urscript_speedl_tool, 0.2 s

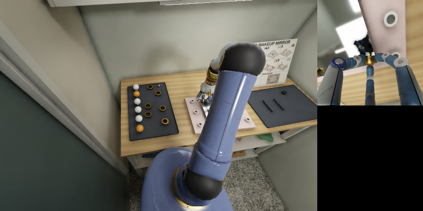R 278 646 529, 0 100 0, -76 0 65, 24, tips 0 -19 145, 19 10 146, -17 10 146. Base. Camera 707, 0 80 60, 100 0 0

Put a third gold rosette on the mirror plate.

speedl(in_tool([0.000, 0.000, 0.000, 0.00, 0.00, 0.00]), a=5)
rq_move(193)
set_thumb([0.000, -0.016, 0.002])
set_index([0.000, 0.000, 0.000])
set_middle([-0.006, 0.002, 0.001])
set_base([0.000, 0.000, 0.00])
